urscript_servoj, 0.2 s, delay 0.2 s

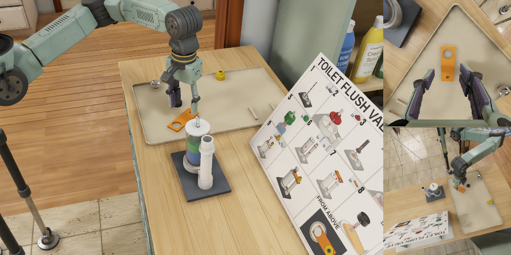R joints -36 105 78 97 73 100 76, 707 -132 925, 0 0 -100, -63 77 0, 56. Torso joints 578. Base. Camera 513 -931 1565, 19 72 -66, 97 -25 1
servoj([-0.6213, 1.8398, 1.3560, 1.6994, 1.2723, 1.7429, 1.3212])
rq_move(136)
set_torso([0.578])
set_base([0.000, 0.000, 0.0000])

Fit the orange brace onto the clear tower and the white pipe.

servoj([-0.6334, 1.8129, 1.3817, 1.7339, 1.3021, 1.7111, 1.3112])
